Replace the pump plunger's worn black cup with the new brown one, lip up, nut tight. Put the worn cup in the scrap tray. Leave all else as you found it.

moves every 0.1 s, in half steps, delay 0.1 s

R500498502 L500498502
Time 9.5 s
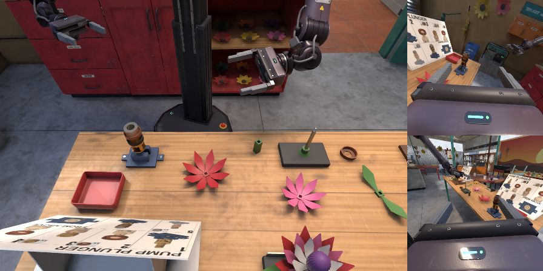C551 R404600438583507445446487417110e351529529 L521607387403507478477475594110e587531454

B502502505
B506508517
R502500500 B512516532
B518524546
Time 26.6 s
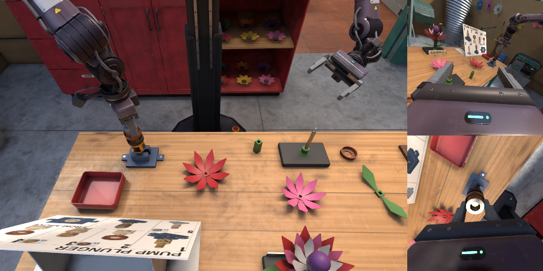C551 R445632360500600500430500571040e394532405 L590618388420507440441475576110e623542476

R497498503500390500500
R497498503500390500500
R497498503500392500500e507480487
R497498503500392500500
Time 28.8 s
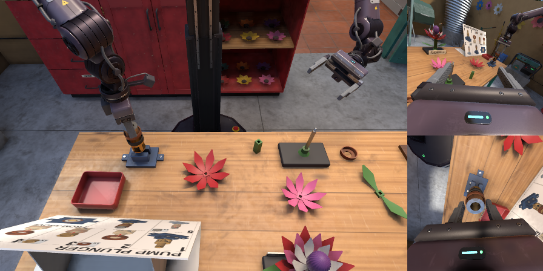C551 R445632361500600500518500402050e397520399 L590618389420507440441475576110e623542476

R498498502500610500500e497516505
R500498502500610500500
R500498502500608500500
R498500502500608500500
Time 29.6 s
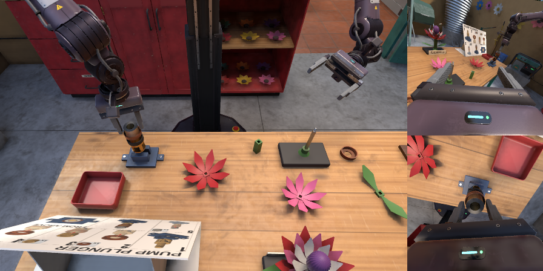C551 R445632361500600500400500492050e394528403 L590618389420507440441475576110e623542476

R500498502500608500500
R499500504500608500500
R497500503500608500500
R498500502500610500500e501512504
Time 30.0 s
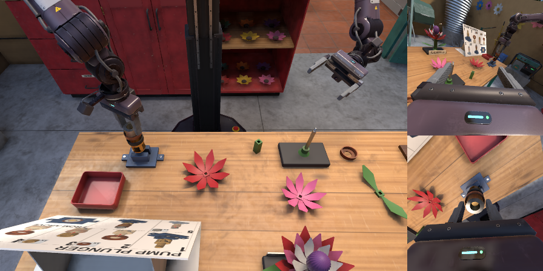C551 R445632361500600500427500568050e394532405 L590618389420507440441475576110e623542476

R498500502500610500500
R500498502500608500500
R497498503500608502500
R498498502500608502500
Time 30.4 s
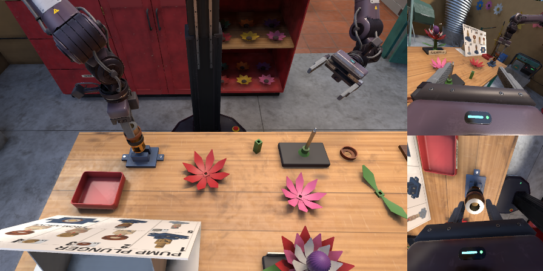C551 R445632361500600500502500600050e394535407 L590618389420507440441475576110e623542476

R500500502500608500500e503512503
R500500502500608500500
R500500502500608500500
R500500502500608500500
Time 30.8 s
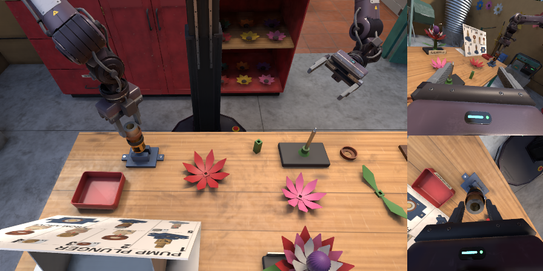C551 R445632361500600500576500565050e394538409 L590618389420507440441475576110e623542476

R498498502500608500500
R498498502500610500500
R500500502500610500500e503510503
R500500502500608500500
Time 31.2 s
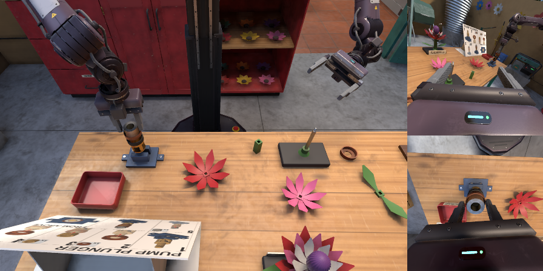C551 R445632361500600500599500487050e394542410 L590618389420507440441475576110e623542476

R498498502500600500481
R497500503500562500500
R500500502498522500500
hold
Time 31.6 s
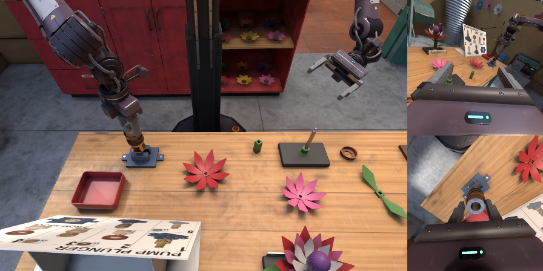C551 R445632361500600500575500434050e395543411 L590618389420507440441475576110e623542476

R498498502500492500500
R497498503500452500500
R497498503500412500500
R497498503500394500500
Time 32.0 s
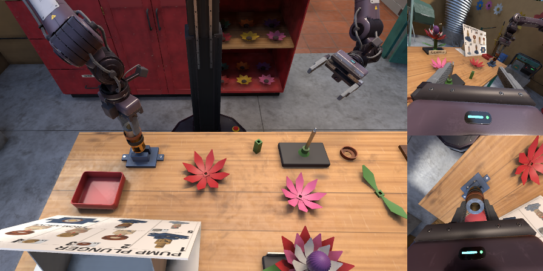C551 R445632361500600500589500455040e394542411 L590618388420507440441475576110e623542476

R498498502500390500500e501482486
R498498502500392500500
R498498502500392500500
R498498502500392500500
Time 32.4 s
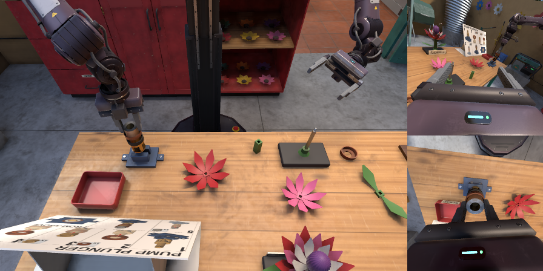C551 R445632361500600500594500535040e394539409 L590618389420507440441475576110e623542476

R498498502500392500500
R498498502500392500500e503482488
R498498502500390500500
R499498504500390500500
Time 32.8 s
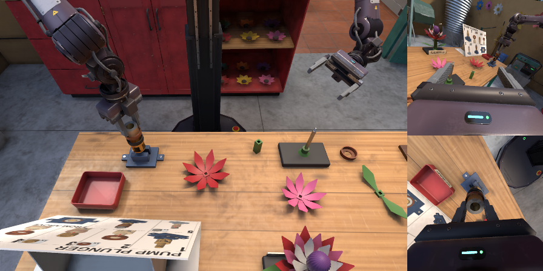C551 R445631361500600500537500593040e394535407 L590618389420507440441475576110e623542476

R499498504500392500500
R499498504500392500500
R499498504500392500500
R499498504500390500500e503478486
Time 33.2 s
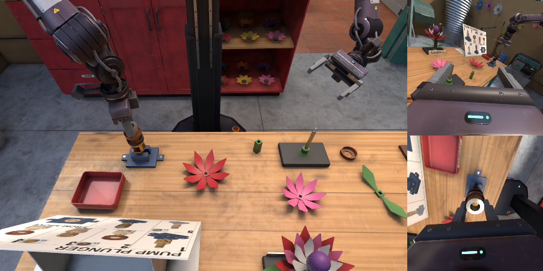C551 R445631360500600500456500590040e394533406 L590618388420507440441475576110e623542476

R499498504500390500500
R499498504500392500500
R499498504500392500500
R499498504500392500500
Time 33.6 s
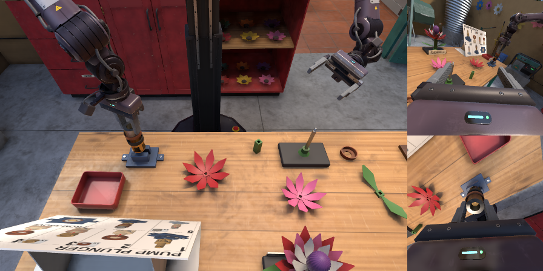C551 R445631360500600500404500527040e394529404 L590618388420507440441475576110e623542476

R497498503500390500500
R497498503500390500500
R497498503500392500500e509480486
R497498503500392500500
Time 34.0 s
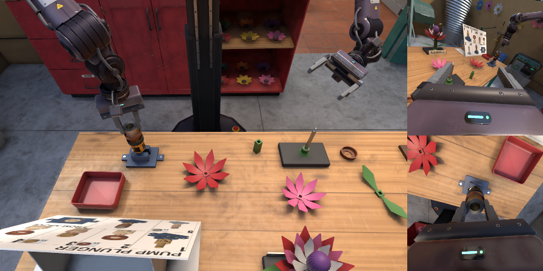C551 R445631360500600500415500447040e395525402 L590618389420507440441475576110e623542476

R497498503500390500500
R497498503500390500500
R497498503500392500500
R497498503500392500500
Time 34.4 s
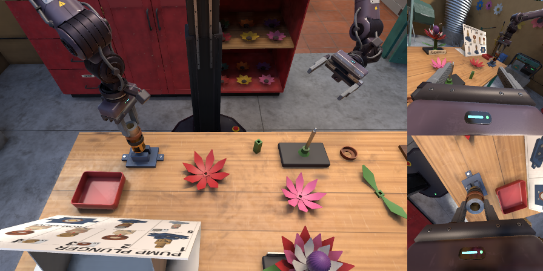C551 R445631361500600500483500401040e396521400 L590618388420507440441475576110e623542476

R497498503500398500515
R497498503500438500510e511484488
R497498503500480500500
hold
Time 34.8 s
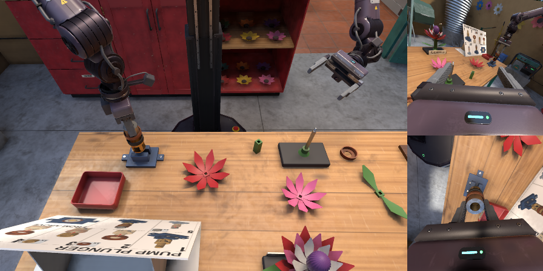C551 R445631361500600500541500409046e397518398 L590618389420507440441475576110e623542476

R498498500500500500500
hold
hold
R498500502
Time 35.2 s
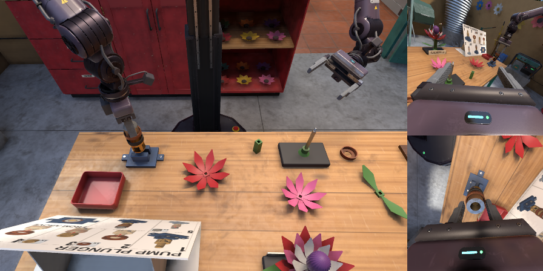C551 R445631361500600500541500409050e397518398 L590618389420507440441475576110e623542476

hold
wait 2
R500498502500546500500
R500498502500594500500
R498500502500608500500
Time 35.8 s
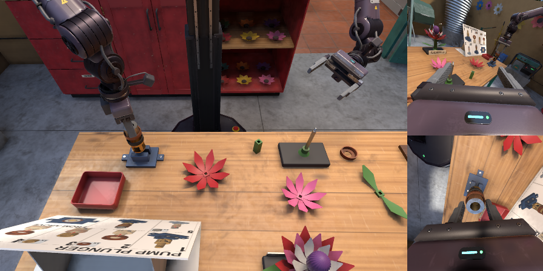C551 R445631361500600500518500402050e396520399 L590618389420507440441475576110e623542476

R497500503500608500500
R498500502500608500500
R498500502500608500500
R498498502500610500500
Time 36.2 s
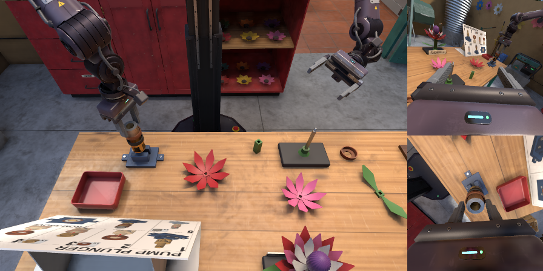C551 R445631361500600500439500421050e395525402 L590618389420507440441475576110e623542476

R500498502500610500500e499512504
R500500502500608502500
R500500502500608502500
R499500504500608500500
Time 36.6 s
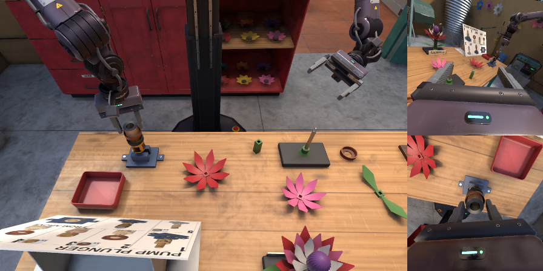C551 R445631361500600500400500492050e394528403 L590618389420507440441475576110e623542476

R497498503500608500500
R498498502500608500500
R498500502500608500500
R498500502500608500500e501512504
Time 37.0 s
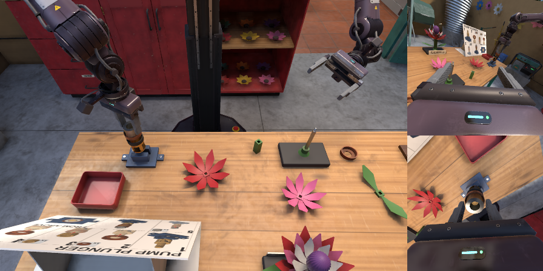C551 R445631361500600500427500569050e394532405 L590618389420507440441475576110e623542476

R498500502500610500500
R500498502500610500500
R500500502500608500500
R498500502500608500500
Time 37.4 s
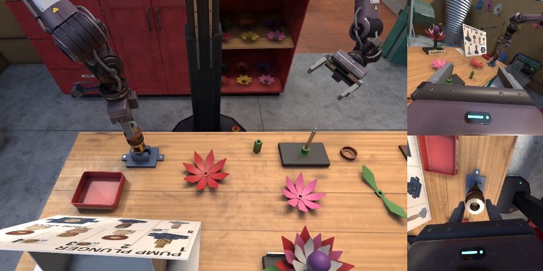C551 R445631361500600500503500600050e394535407 L590618389420507440441475576110e623542476

R498500502500608500500e504510501
R500498502500608500500
R500498502500608500500
R499500504500608500500
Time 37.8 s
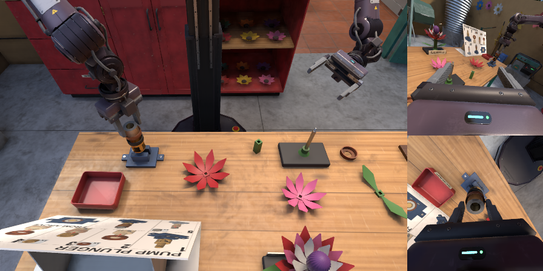C551 R445631361500600500576500565050e394538409 L590618389420507440441475576110e623542476

R498498502500610500500
R498498502500608500500
R498500502500608500500
R500500502500608500500e506510501
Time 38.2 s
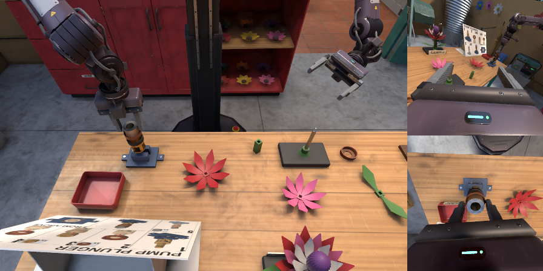C551 R445631361500600500599500488050e394542411 L590618389420507440441475576110e623542476

R500500502500602500481
R500498502500562500500
R499500504500522500500
hold
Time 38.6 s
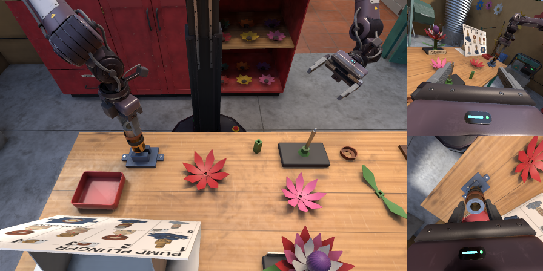C551 R445631361500600500575500434040e395543411 L590618389420507440441475576110e623542476

R497500503500492500500
R497498503500452500500
R498498502500410500500
R498498502500394500500
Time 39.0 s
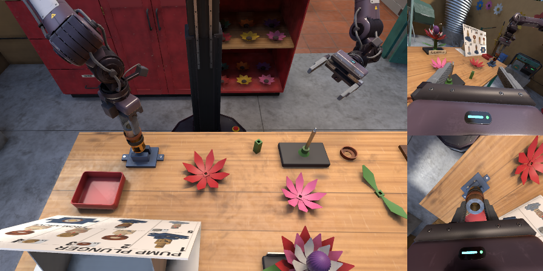C551 R445631361500600500589500455039e394542411 L590618389420507440441475576110e623542476

R498498502500392500500
R498498502500392500500e498482489
R498498502500392500500
R498498502500390500500
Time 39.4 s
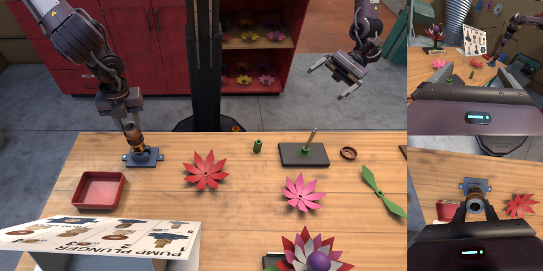C551 R445631361500600500594500535039e394539409 L590618389420507440441475576110e623542476

R498498502500390498500
R498498502500390500500
R500498502500392500500e503482488
R500498502500392500500
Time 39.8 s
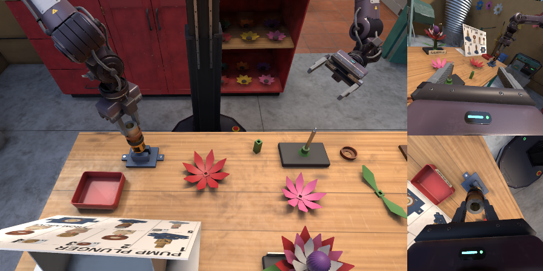C551 R445631361500600500536500593039e394535407 L590618389420507440441475576110e623542476

R499498504500390500500
R499498504500390500500
R499498504502392500500
R499498504500392500500e505482487
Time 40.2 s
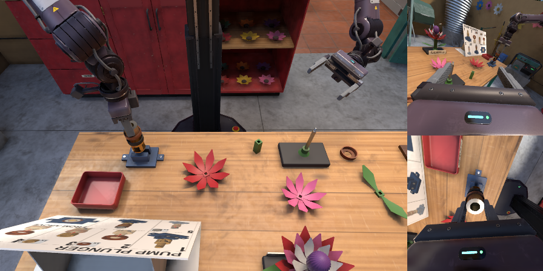C551 R445631360500600500455500589039e394532406 L590618388420507440441475576110e623542476

R499498504500392500500
R499498504500390500500
R499498504500390500500
R499498504500392500500
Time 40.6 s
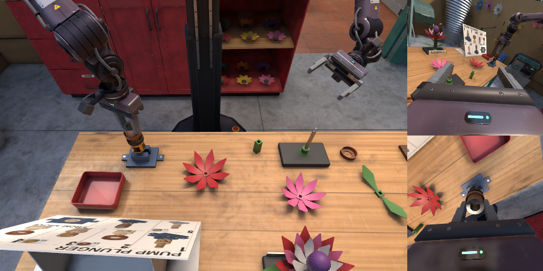C551 R445631360500600500404500527039e394529404 L590618388420507440441475576110e623542476

R497498503500392500500
R497498503500390500500e507482487
R497498503500392500500
R497498503500392500500
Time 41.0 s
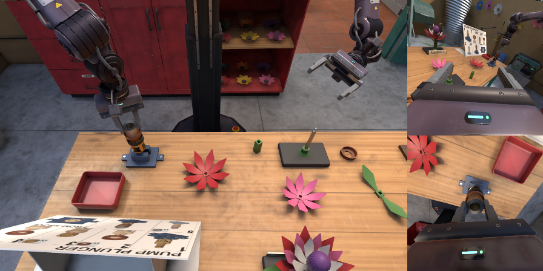C551 R445631360500600500416500446039e395525402 L590618389420507440441475576110e623542476

R497498503500392500500
R497498503500392500500e512478484
R497498503500390500500
R497498503500390500500
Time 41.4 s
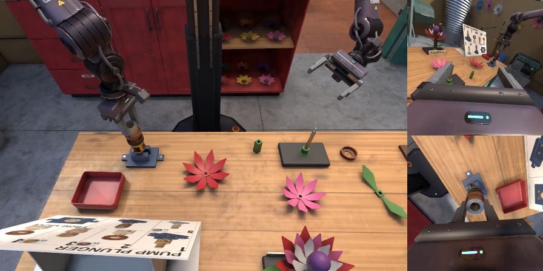C551 R445631361500600500483500401039e396521400 L590618389420507440441475576110e623542476

R497498503500400500514
R497498503500438500511
hold
R498498502
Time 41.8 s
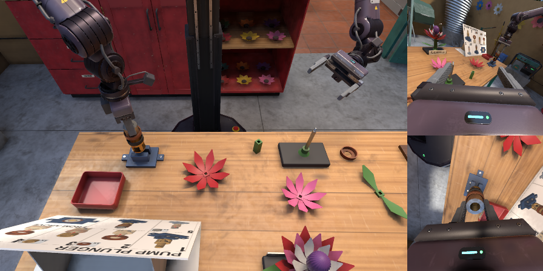C551 R445631361500600500541500409052e397518399 L590618388420507440441475576110e623542476

hold
R498500500500500500500
hold
hold
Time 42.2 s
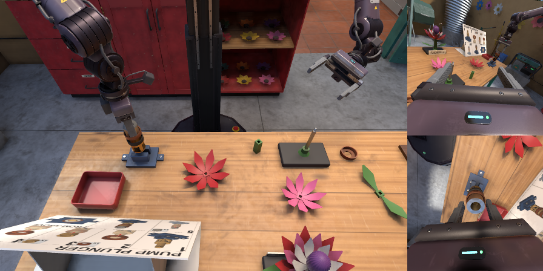C551 R445631361500600500541500409050e397518399 L590618389420507440441475576110e623542476

hold
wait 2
R500498502500546500500
R500498502500592500500
R497500503500608500500
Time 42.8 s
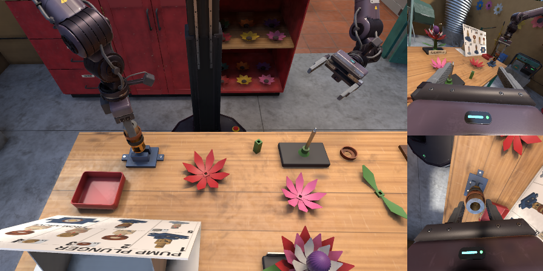C551 R445630361500600500518500402050e396520399 L590618389420507440441475576110e623542476

R498500502500610500500
R498500502500608500500
R498500502500608500500e499512504
R498498502500608502500
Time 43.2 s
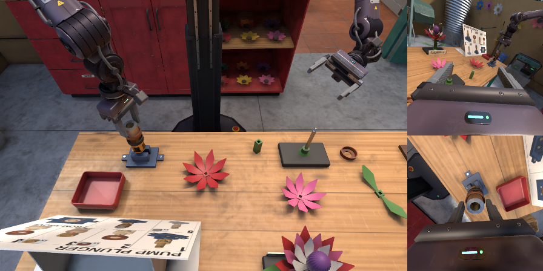C551 R445631361500600501439501421051e395524402 L590618389420507440441475576110e623542476

R500498502500608502500
R499500504500610500500
R498500502498610500500
R498500502500608500500
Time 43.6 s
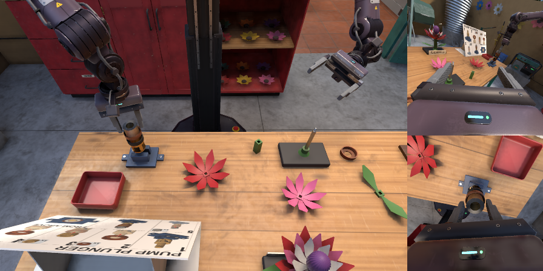C551 R445631361500600500400500493051e394528404 L590618389420507440441475576110e623542476

R500498502500608500500
R498498502500608502500
R497500503500608500500e502510502
R500500502500608500500
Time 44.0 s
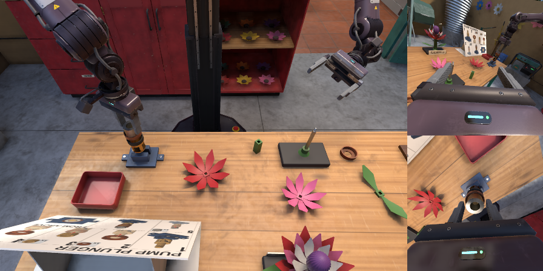C551 R445630361500600500427500569051e394531405 L590618389420507440441475576110e623542476

R500498502500608500500
R499500504500608500500
R498500502500608500500
R498500502500610500500
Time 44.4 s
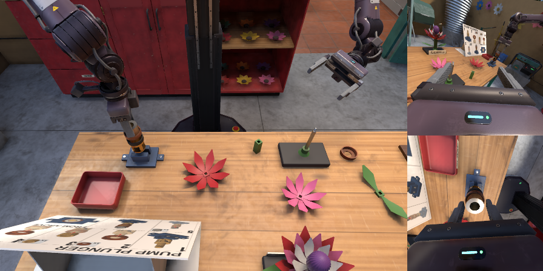C551 R445631361500600500502500600051e393535407 L590618389420507440441475576110e623542476

R498498502500610500500
R498498502500608500500e504510501
R500500502500608500500
R500500502500608500500
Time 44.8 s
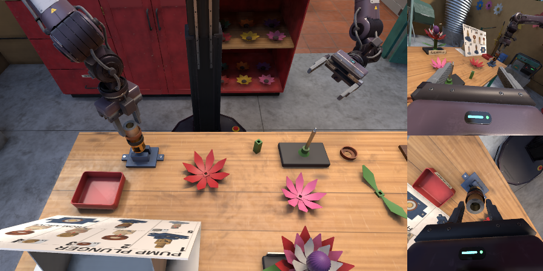C551 R445630361500600500576500565051e394538409 L590618389420507440441475576110e623542476

R498498502500608500500
R497498503500608500500
R500500502500610500500
R500500502500608500500e506510501
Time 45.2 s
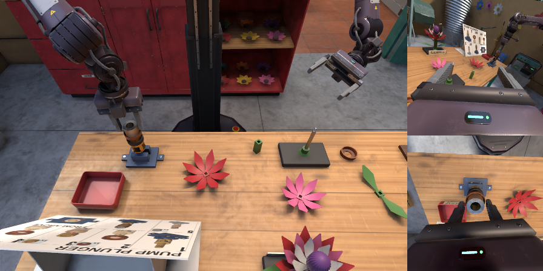C551 R445630361500600500599500487051e394542410 L590618389420507440441475576110e623542476

R500500502500600500480
R498498502500562500500
R497500503500522500500
hold
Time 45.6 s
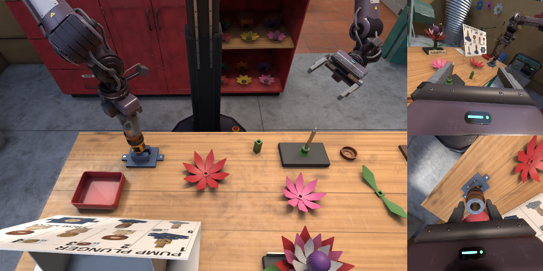C551 R445630361500600500576500434050e394543411 L590618389420507440441475576110e623542476

R500498502500492500500
R497498503500454500500
R497498503500414500500
R497498503500396500500
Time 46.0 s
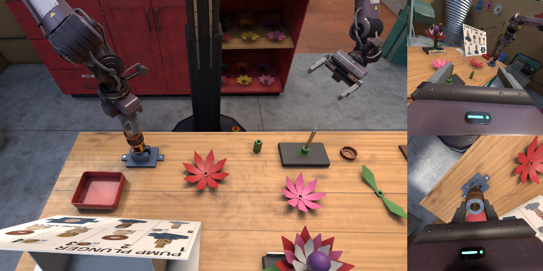C551 R445631361500600500589500454040e394542411 L590618388420507440441475576110e623542476

R497498503500394500500
R497498503500394500500e501482488
R497498503500394500500
R497498503500394500500
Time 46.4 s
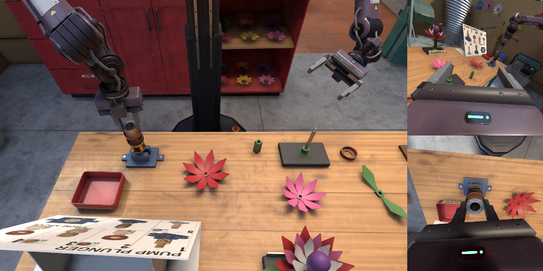C551 R445630361500600500594500533040e394538409 L590618389420507440441475576110e623542476

R497498503500394500500
R497498503500394500500
R497498503500394500500
R497498503500394500500e503482486
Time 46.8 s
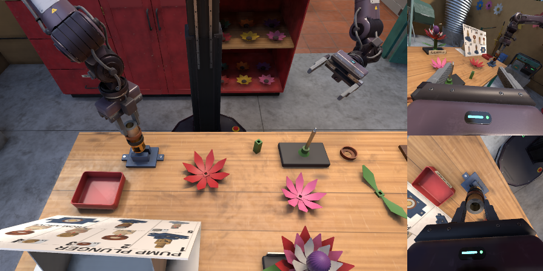C551 R445630361500600500541500591040e393536408 L590618388420507440441475576110e623542476

R497498503500394500500
R497498503500394500500
R499498504500394500500
R499498504500394500500
